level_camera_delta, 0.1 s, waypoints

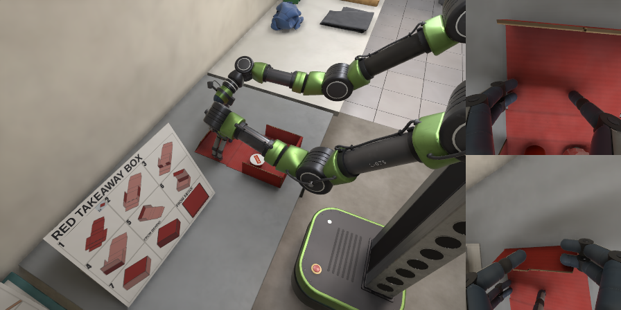R -88 791 865, -45 88 -14, 47 37 80, 47, tips 0 -33 130, 12 32 131, -12 31 130. L -34 828 739, -9 100 4, 47 1 88, 80, tips 0 49 145, 12 -48 147, -12 -49 146. Base. Camera 847, 0 76 65, 100 0 0

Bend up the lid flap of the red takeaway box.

R521515488498498495499t500500500i500500499m500498500 L501519498499501501501t500502502i500500500m500503503 B500500500
